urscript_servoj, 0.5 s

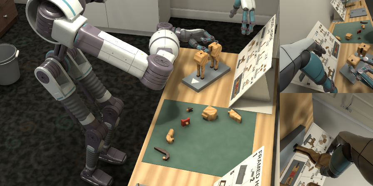R joints 92 0 -108 106 -21 -100 16, 616 249 141, 90 -43 -11, 44 90 3, 29, tips 21 23 153, 22 89 155, 9 55 79. L joints 77 57 -37 94 94 -83 -17, 715 336 249, -21 -10 -97, -66 75 6, 119, tips 21 14 152, 30 -130 154, 6 -130 154. Torso joints 467. Camera 1038 -1330 1290, -35 66 -66, 91 41 -7
servoj([1.6041, -0.0074, -1.8852, 1.8444, -0.3654, -1.7402, 0.2763]) # right
rq_move(193) # right
set_thumb([0.021, 0.023, 0.153]) # right
set_index([0.022, 0.089, 0.155]) # right
set_middle([0.009, 0.055, 0.079]) # right
servoj([1.3523, 0.9917, -0.6513, 1.6349, 1.6405, -1.4538, -0.2973]) # left
rq_move(0) # left
set_thumb([0.021, 0.014, 0.152]) # left
set_index([0.030, -0.130, 0.154]) # left
set_middle([0.006, -0.130, 0.154]) # left
set_torso([0.467])

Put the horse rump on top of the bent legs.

servoj([1.5989, -0.0071, -1.8880, 1.8396, -0.3701, -1.7369, 0.2783]) # right
rq_move(225) # right
set_thumb([0.024, 0.051, 0.147]) # right
set_index([0.026, 0.063, 0.148]) # right
servoj([1.3527, 0.9912, -0.6514, 1.6338, 1.6405, -1.4542, -0.2978]) # left
set_thumb([0.021, 0.013, 0.152]) # left
